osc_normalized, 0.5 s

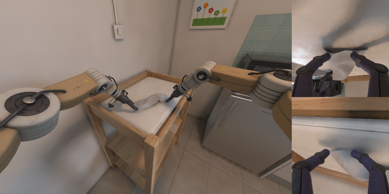R 648 -281 927, 60 16 -79, -56 79 -26, 46, tips 0 -32 146, 0 31 146. L 604 -29 923, 22 -56 -80, 93 36 0, 42, tips 0 29 146, 0 -29 147. Head -10 33. Camera 119 -17 1305, 82 -15 -55, -17 -98 0

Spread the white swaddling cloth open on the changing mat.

[0.000, 0.000, 0.000, 0.000, 0.000, 0.000, 0.22, 0.000, 0.000, 0.000, 0.000, 0.000, 0.000, 0.001, -0.003, -0.030, 0.000, 0.000, 0.000, 0.33, 0.000, 0.000, 0.000, 0.000, 0.000, 0.000, 0.000, 0.000]
